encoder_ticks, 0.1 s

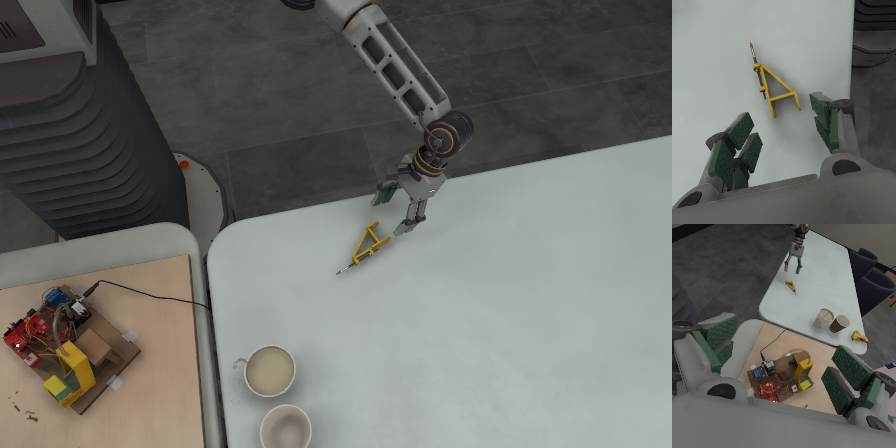R joints 45 39 -31 112 99 -81 141, 509 -44 363, -3 81 -59, 100 7 4, 112. L joints 53 80 -76 53 -55 74 -108, 466 713 64, 14 -41 -90, -94 -33 1, 74. Torso joints 356. Camera 945 478 1010, -45 10 -89, 22 98 0
2563,2490,1690,3328,3173,1125,3651,112,2652,2956,1178,2656,1423,2892,819,74,356

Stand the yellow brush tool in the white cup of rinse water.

2563,2490,1690,3327,3173,1124,3651,112,2639,2943,1176,2653,1429,2875,817,74,356
